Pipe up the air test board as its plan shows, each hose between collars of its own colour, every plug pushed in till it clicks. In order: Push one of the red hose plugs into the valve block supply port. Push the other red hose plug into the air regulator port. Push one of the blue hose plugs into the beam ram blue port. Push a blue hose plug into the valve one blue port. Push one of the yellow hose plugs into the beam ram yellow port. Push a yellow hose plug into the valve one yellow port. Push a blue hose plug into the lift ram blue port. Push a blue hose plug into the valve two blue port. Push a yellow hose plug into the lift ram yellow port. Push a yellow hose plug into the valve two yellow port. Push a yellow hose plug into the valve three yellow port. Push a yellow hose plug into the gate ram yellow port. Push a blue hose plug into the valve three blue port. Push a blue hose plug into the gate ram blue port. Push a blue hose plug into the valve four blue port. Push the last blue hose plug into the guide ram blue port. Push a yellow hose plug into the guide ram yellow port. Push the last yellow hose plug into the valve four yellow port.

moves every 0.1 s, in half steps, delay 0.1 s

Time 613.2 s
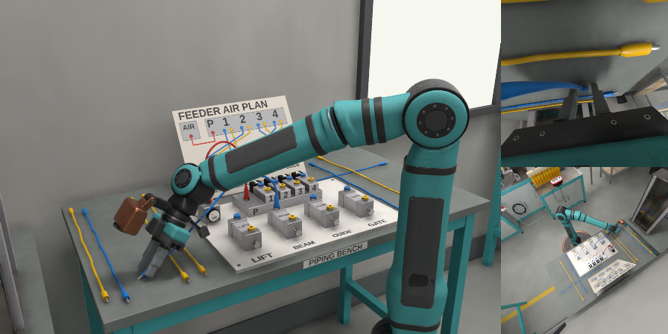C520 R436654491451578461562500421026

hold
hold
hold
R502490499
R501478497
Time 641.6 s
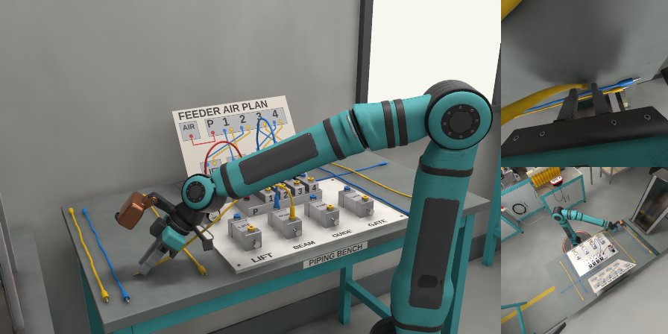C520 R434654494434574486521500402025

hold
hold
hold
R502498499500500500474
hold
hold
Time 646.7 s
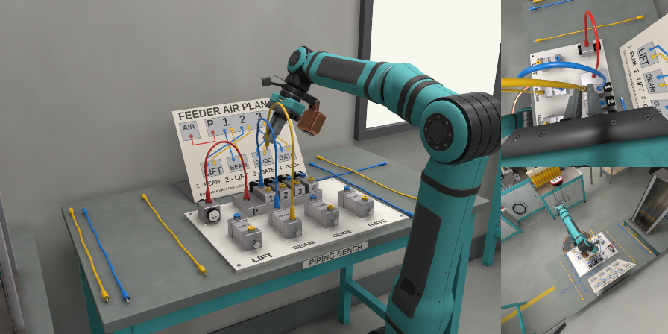C520 R510605573453585476451497587011

R501550497497502497500
R501524497
hold
hold
hold
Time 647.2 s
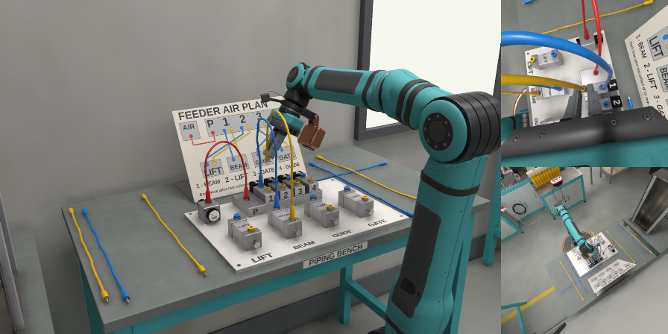C520 R510613573454585475452500588011

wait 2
R501518497
R501540497
R501564497
R502576499
R502574499
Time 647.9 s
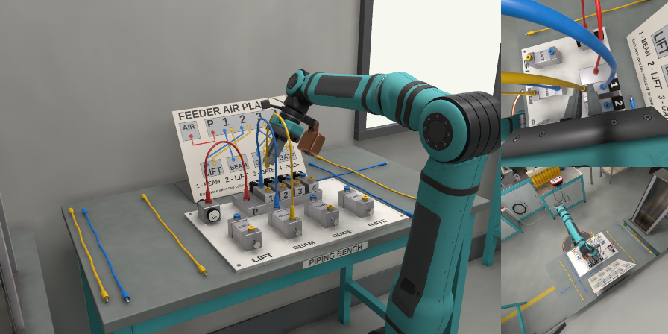C520 R510621573454585475452501588011

R502564499
R501548497
R501534497
R501524497
R501520497
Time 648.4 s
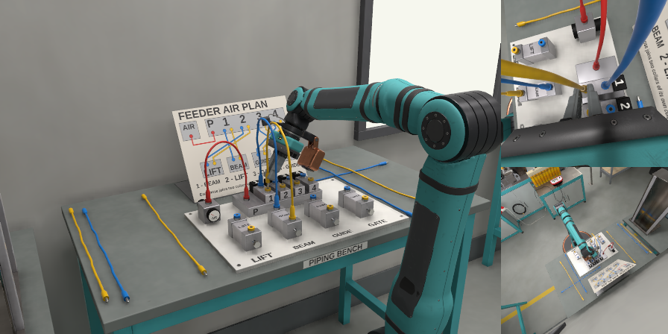C520 R510631573454585475452500588011

R501520497502500499500
R501524497
R499530498503500497500
R499532496503500495500
R499528496
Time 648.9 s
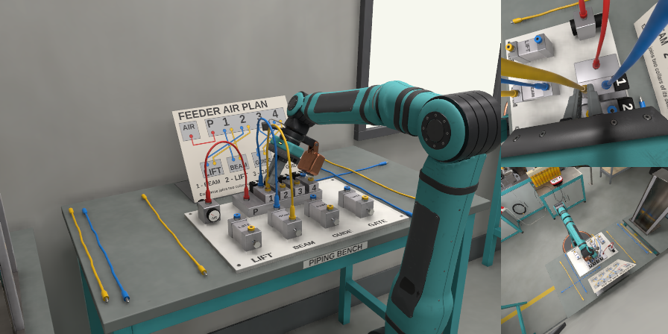C520 R510633573454585475452500588011

hold
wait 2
R501510497501500497500
R501502497500500500514
R501500497
hold
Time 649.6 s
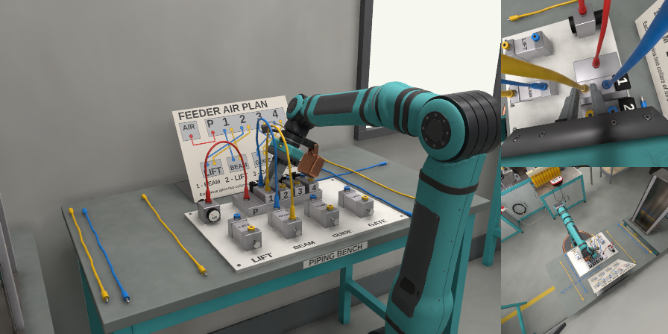C520 R510636573454586476452500588026

hold
R504492499
R509478503
R517456507
R522412510
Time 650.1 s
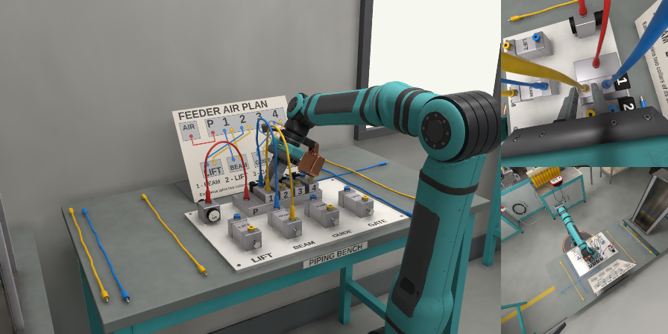C520 R510634573454586476452500588025

R525368511
R519332508
R512310505502498499500
R505300503508488504500
R499300498516474510500
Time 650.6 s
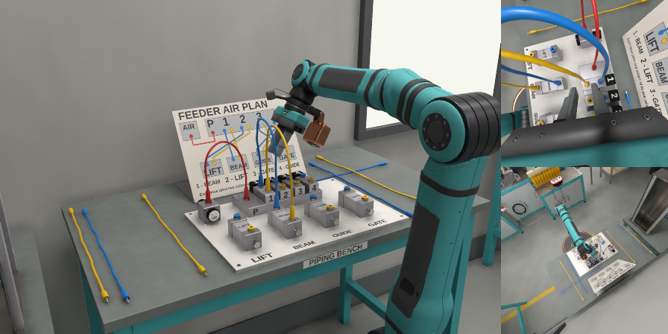C520 R514605575455586477452499588025

R489312493529456518500
R480332483542440526500
R462370468554430531500
R447410452561424533500
R435452441563422532500
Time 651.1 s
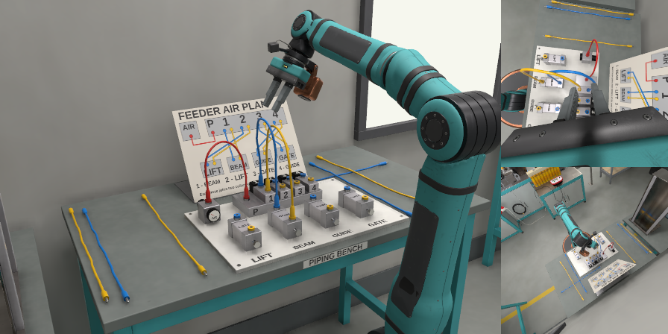C520 R511577573451585481430474566025

R427480435561420533500
R426502433558416530500
R426514433555414527500
R428526431550410524500
R428532431545408521500
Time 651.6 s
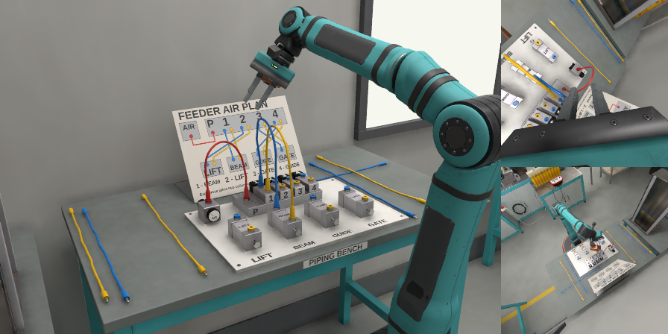C520 R497574562444582485417445508025

R426536427540404521500
R425540423535402518500
R425546421531400517500
R424548419526400517500
R423552417523398520500
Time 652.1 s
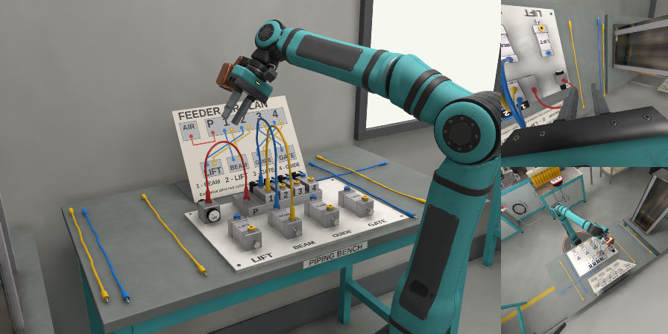C520 R482582547450581469443442442025

R425552415519398521500
R427554414518398524500
R428556412514398525500
R430558411513398527500
R432558411510398530500
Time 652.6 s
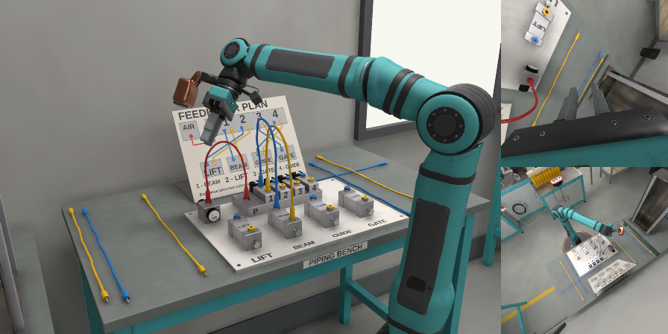C520 R468592532465580451499447415025

R434560410506400532500
R437558407503400535500
R439560406498400534500
R441560407494398533500
R444558409489398531500
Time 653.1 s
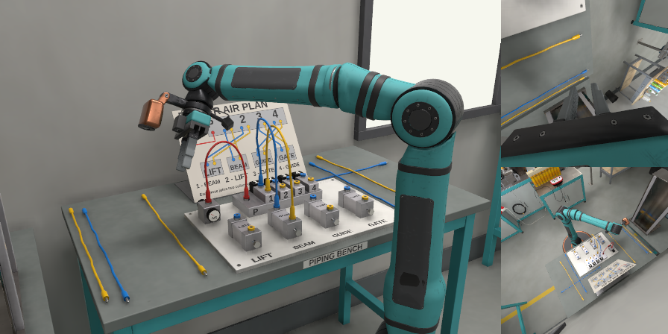C520 R457602517483577438555455429025

R447558412484398530500
R449558411480400529500
R451558411476402529500
R451560406470404531500
R450564403466406532500
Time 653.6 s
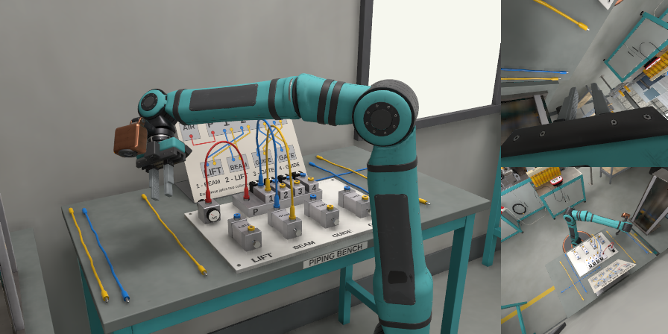C520 R447613501512570430593466483025

R447572393461410536500
R442582384460416538500
R439594375463432537500
R441600374470450531500
R455590397
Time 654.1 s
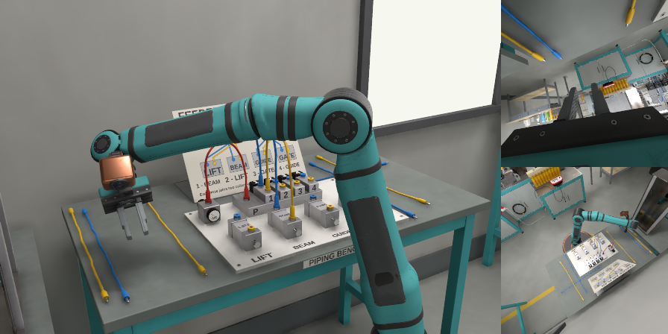C520 R435630479538559429590494543025

R469570430488486510500
R486542462
R495522483
hold
hold
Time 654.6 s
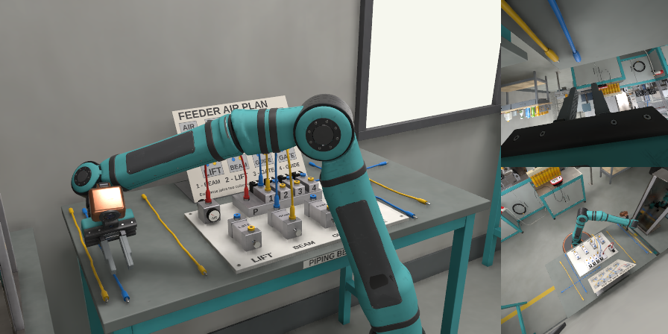C520 R431639470540557428587500549025

hold
hold
R502510499
R502524499
R502548499
R500566500
